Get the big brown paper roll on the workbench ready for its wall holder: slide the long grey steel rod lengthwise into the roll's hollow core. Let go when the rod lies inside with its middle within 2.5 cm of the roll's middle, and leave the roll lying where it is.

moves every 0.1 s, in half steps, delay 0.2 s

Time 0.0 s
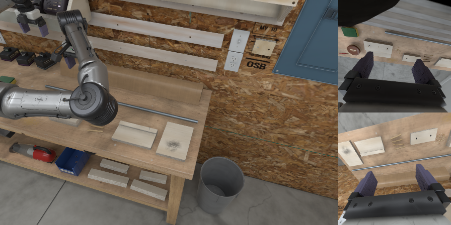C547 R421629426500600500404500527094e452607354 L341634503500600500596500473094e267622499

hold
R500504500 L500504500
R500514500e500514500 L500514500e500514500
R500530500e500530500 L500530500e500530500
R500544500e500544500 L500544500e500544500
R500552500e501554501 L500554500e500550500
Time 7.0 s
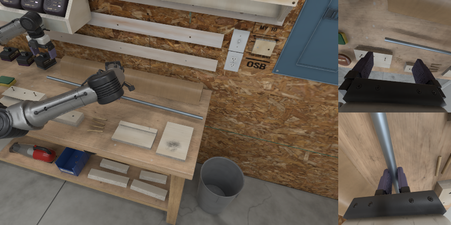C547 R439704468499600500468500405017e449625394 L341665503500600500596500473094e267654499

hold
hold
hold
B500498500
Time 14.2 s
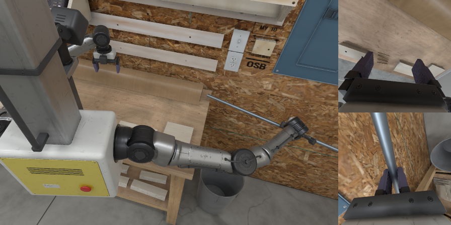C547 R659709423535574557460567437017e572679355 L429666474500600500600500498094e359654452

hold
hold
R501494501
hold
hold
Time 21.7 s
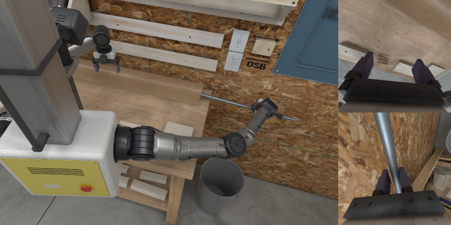C547 R633717465513574566476567430024e569684376 L429666474500600500600500498094e359654452

hold
R500500500
hold
hold
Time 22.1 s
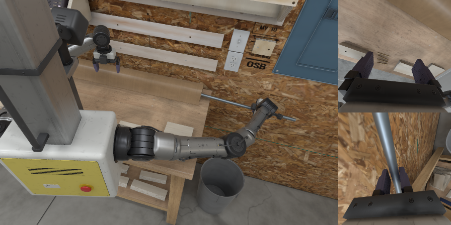C547 R633717465514574566475567430024e569684376 L429666474500600500600500498094e359654452

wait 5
R500498500
hold
hold
R501498501
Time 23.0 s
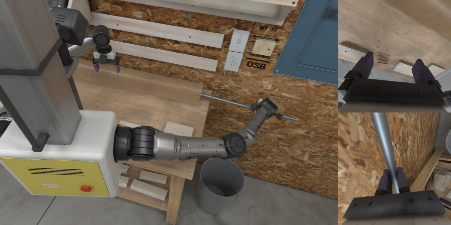C547 R633717465514574566476567430017e569684376 L429666474500600500600500498094e359654452

hold
hold
R476496506499500501500
R450492514
R426486520
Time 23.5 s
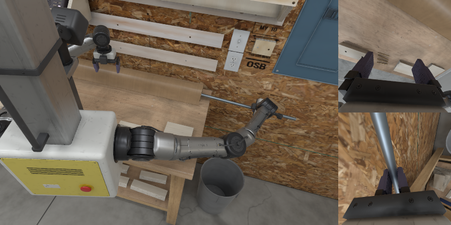C547 R633717465514574566476567430017e569684376 L429666474500600500600500498094e359654452

R411480525499498499500
R404478529500496497500
R404480529500496497500
R403484528500496500500
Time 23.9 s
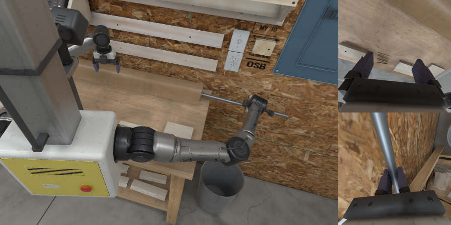C547 R619714469517575564476566429017e571683368 L429666474500600500600500498094e359654452

R401488529499496501500
R401492532
R401494532501498501500
R401498529
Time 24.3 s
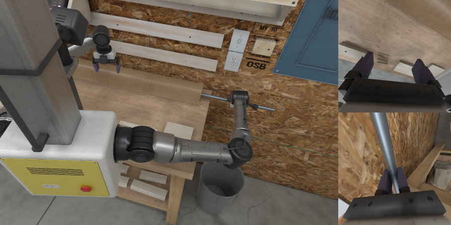C547 R599712474519575563479566428017e572681366 L429666474500600500600500498094e359654452

R406502528
R421502524
R443500518501496504514
R471498510501496504513
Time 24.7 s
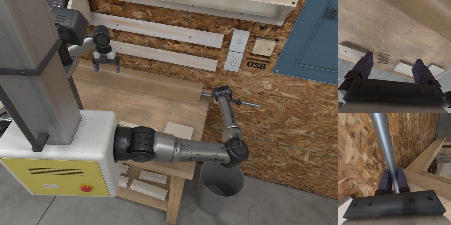C547 R579711480520575563480567428017e569686370 L429666474500600500600500498094e359654452

R490498504
hold
hold
hold
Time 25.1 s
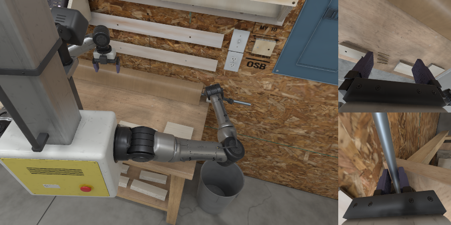C547 R571711483519574564480567428026e568688373 L429666474500600500600500498094e359654452

R500502500500500500500
hold
hold
hold
hold
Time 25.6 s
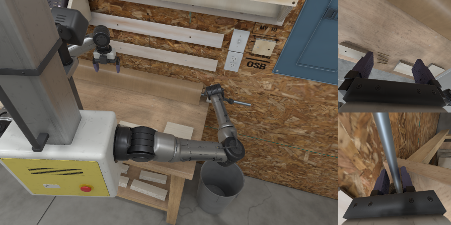C547 R571711483518575564480567428030e568688372 L429666474500600500600500498094e359654452

hold
R501502499
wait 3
R530500491500500500506
R564502481e511480476
R593502471e514472471
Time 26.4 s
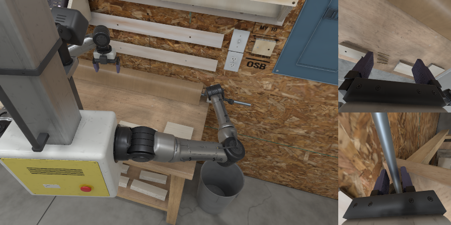C547 R571712483518575564480567428030e568688372 L429666474500600500600500498094e359654452

R604502468e512470472
R611500467e512468478
R611500467e508478485
R610500465
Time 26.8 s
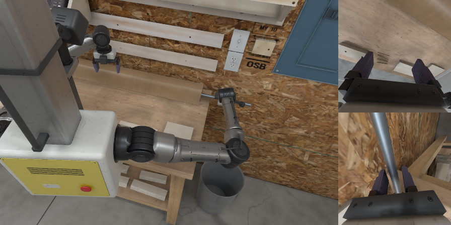C547 R588712478518575564480567428036e571683367 L429666474500600500600500498094e359654452

R610500465
R610500468
R609500470501502499488
R590500473
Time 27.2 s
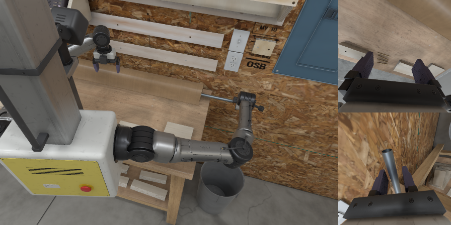C547 R612712471518575564480567428036e572680366 L429666474500600500600500498094e358654452

R566502480499500499500
R534502490
hold
hold
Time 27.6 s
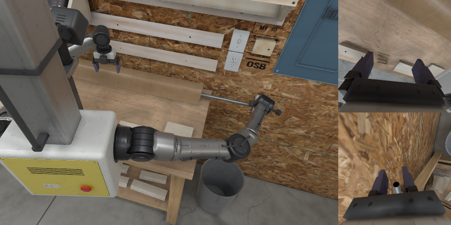C547 R632712465518574565480567429030e570681373 L429666474500600500600500498094e358654452

R500502500500502500476
hold
R500500500500500500500
hold
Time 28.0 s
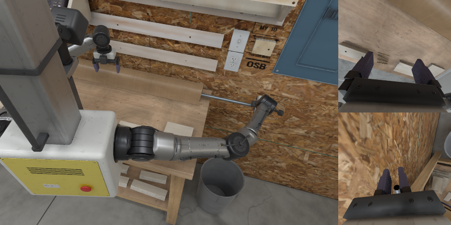C547 R632712465518574564480567429015e570681373 L429666474500600500600500498094e358654452

hold
hold
R481500506
R463500513501498501500
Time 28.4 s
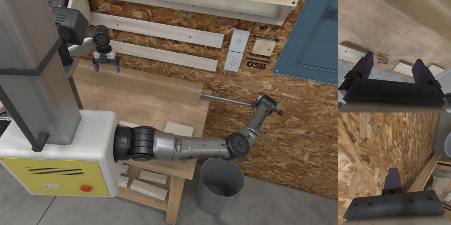C547 R632712465518574564480567429000e570681373 L429666474500600500600500498094e358654452

R444502517501496504500
R431502520501494507500
R413502530502490511500
R396502535505486514500
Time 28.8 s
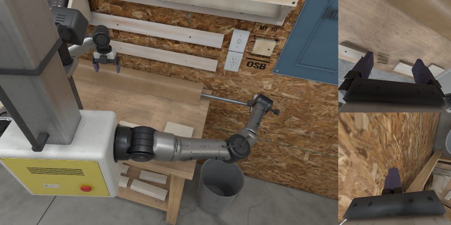C547 R626712467517574565480567429000e571681370 L429666474500600500600500498094e359654452

R387504537506482519500
R386506536506480521500
R387502537505482520500
R387502537505484517500
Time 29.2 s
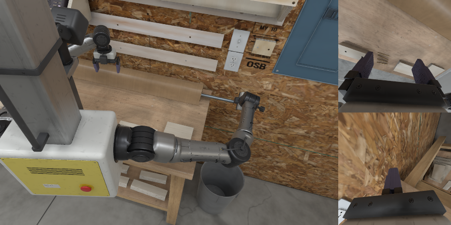C547 R605713473504573568480567429000e570684367 L429666474500600500600500498094e359654452

R393500535504488513500
R397502531503492509500
R410500527501496504500
R426502523
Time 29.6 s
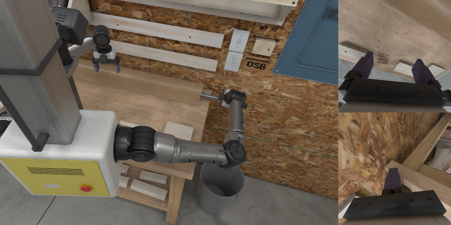C547 R582713481487571570480567428000e568689369 L429666474500600500600500498094e359654452

R449500515
R467500509
hold
R496500501
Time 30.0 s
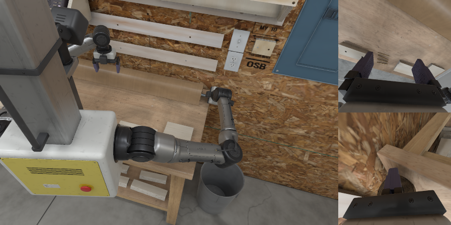C547 R565713485485570570480567428000e566692372 L429666474500600500600500498094e359654452

hold
hold
R523490487500500497540
R548480469499504496540
R570464449497506494540
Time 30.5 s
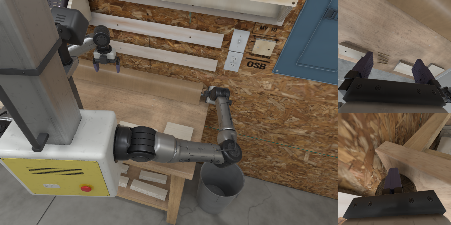C547 R564714486485570570479567428000e566693373 L429666474500600500600500498094e359654452

R573452434499508493540
R565440429497508491540e515468440
R552440427497508491540e500504448
R540446435497506491540e496516457
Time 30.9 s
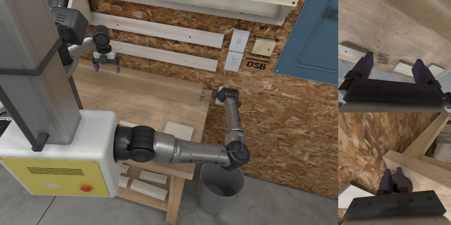C547 R577707476490571570479567429018e571683363 L429666474500600500600500498094e358654452

R530454447497506494540
R519472468497504497540
R507490488499502499540
R501500499500500500500
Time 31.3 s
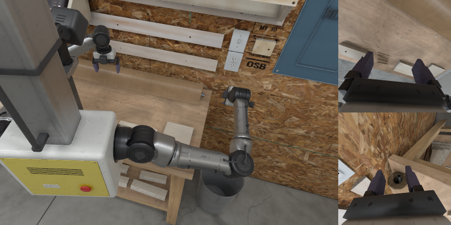C547 R586695463498572569480567429054e571684354 L429666474500600500600500498094e358654452

R499500501
hold
hold
hold
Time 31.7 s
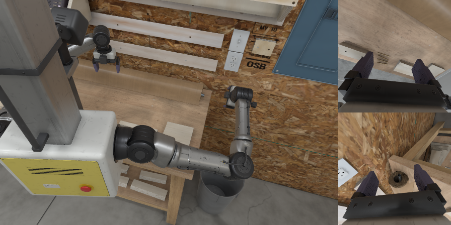C547 R586694461498573569480567429094e571685353 L429666474500600500600500498094e358654452

hold
hold
hold
hold
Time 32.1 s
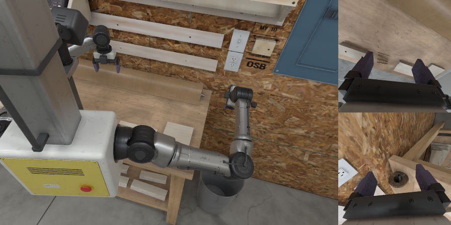C547 R586694461498573569480567429094e571685353 L429666474500600500600500498094e359654452

hold
hold
hold
hold
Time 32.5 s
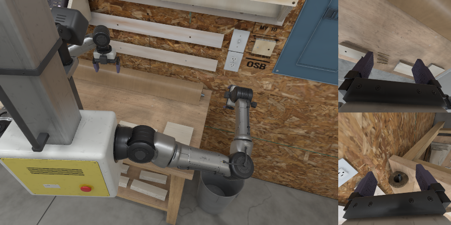C547 R586694461498573569480567429094e571685353 L429666474500600500600500498094e359654452

done
